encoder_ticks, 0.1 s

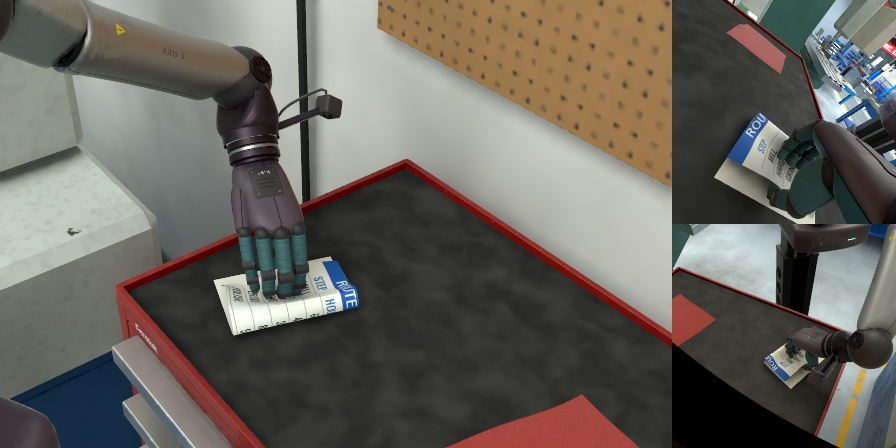R joints -8 71 -45 68 11 84 127, 496 -220 18, -12 -5 -99, -90 -42 13, 35, tips 15 22 124, 21 71 125, 4 72 125, -13 72 122, -28 74 109. Torso joints 820. Camera -316 -375 720, 79 9 -60, 13 -99 1
1954,2859,1540,2826,2170,2999,3496,35,15,22,124,21,71,125,4,72,125,-13,72,122,-28,74,109,820

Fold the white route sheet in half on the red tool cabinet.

1944,2848,1540,2857,2176,2958,3498,46,15,12,125,21,74,125,4,74,125,-13,74,122,-28,76,109,819
